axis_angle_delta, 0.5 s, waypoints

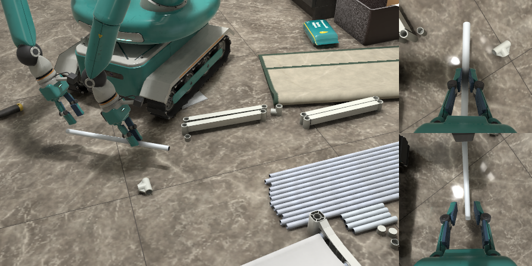R 494 51 140, -8 42 -90, 98 17 0, 36. L 461 252 89, -7 42 -91, 98 17 0, 15. Camera 1306 990 984, -67 -40 -63, -48 88 -5

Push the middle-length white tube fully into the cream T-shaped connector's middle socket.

right position: -0.1 2.6 -5.8; rotation: -0.87 -0.48 0.01 0.5
left gripper: 0.0
